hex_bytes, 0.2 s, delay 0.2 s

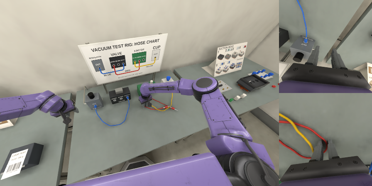R 46 685 432, 0 100 0, -89 0 -46, 20. L -412 520 275, -15 95 27, -86 0 -51, 40. Base. Head -10 50. Camera 699, 0 77 64, 100 0 0

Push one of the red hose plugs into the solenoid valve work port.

7FB8047FE7FE809801F09800800800800800800920800800800800800
